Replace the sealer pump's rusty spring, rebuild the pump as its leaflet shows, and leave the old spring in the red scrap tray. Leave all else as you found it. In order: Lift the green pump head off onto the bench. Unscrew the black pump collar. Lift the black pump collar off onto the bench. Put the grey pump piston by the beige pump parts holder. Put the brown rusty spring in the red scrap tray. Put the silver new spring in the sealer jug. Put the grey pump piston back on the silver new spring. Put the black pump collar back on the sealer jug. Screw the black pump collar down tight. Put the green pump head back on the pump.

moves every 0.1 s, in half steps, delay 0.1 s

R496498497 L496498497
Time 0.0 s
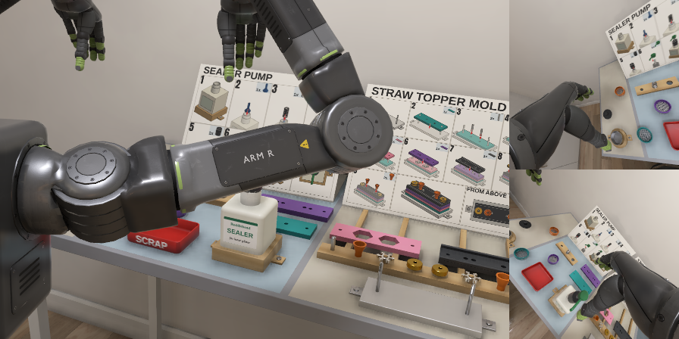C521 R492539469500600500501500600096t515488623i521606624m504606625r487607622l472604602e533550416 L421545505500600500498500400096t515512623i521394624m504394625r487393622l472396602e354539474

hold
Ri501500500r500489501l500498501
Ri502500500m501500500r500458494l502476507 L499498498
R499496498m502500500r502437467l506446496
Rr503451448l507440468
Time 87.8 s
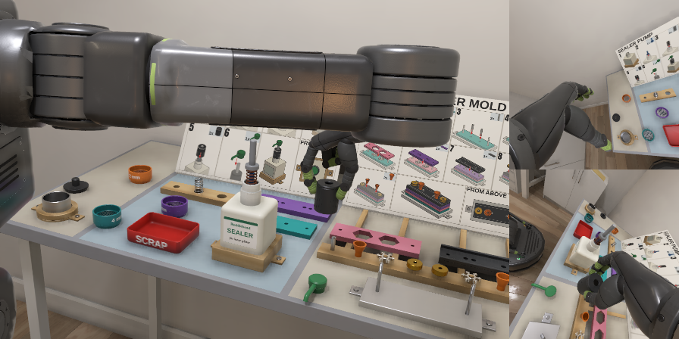C521 R535590456500600499416501554032t515523624i524570625m506571625r490543556l478542551e536526374 L421510505499600499498499400096t515512623i521394624m504394625r487393622l472396602e360509465

R499558498
R499556498
R497554499
R496552497
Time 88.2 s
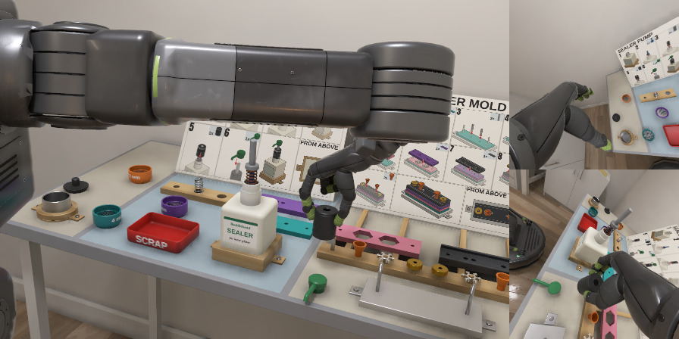C521 R536602456500600499416501554032t515523624i524570625m506571625r490543556l478542551e537527378 L421510505499600499498499400096t515512623i521394624m504394625r487393622l472396602e360509465

R497548499
R497544499
R497540499
R499536498
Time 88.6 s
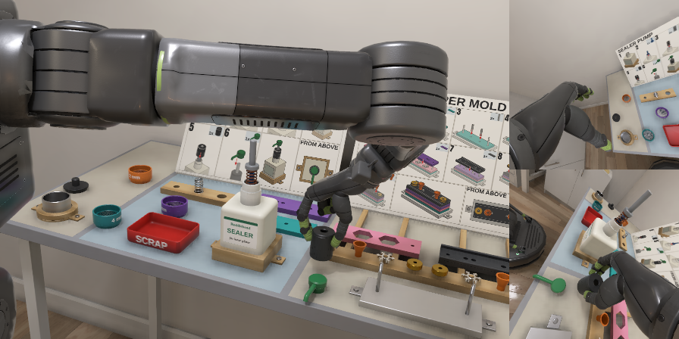C521 R535612456500600499416501554032t515523624i524570625m506571625r490543556l478542551e537528381 L421510505499600499498499400096t515512623i521394624m504394625r487393622l472396602e360509465

R497522499
hold
hold
hold
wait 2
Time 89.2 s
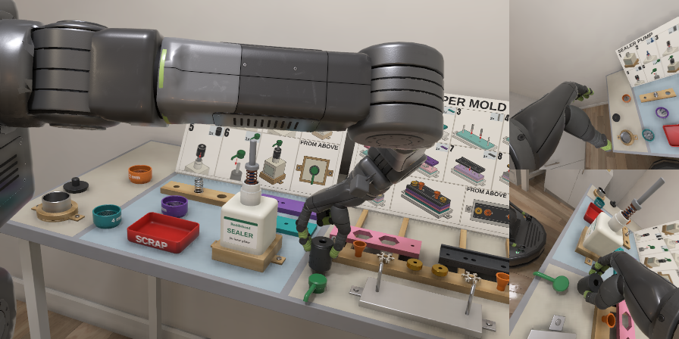C521 R535615456500600499416501554032t515523624i524570625m506571625r490543556l478542551e537529382 L421510505499600499498499400096t515512623i521394624m504394625r487393622l472396602e360509465

R499500498
R497502499
R497504499
R497504499
R497506499
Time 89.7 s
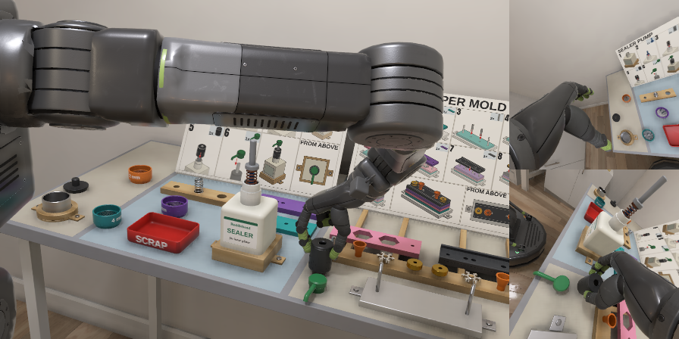C521 R535616456500600499416501554032t515523624i524570625m506571625r490543556l478542551e537529383 L421510505499600499498499400096t515512623i521394624m504394625r487393622l472396602e360509465

R497506499
R497504499
R497504499
R497504499
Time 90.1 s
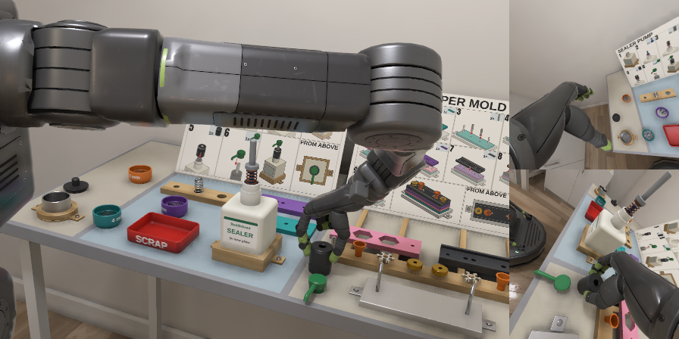C521 R535618456500600499416501554032t515523624i524570625m506571625r490543556l478542551e537529384 L421510505499600499498499400096t515512623i521394624m504394625r487393622l472396602e360509465

R499504498
R497496499t503529491i498487497
R499496498t503531489i498485496m500484494
hold
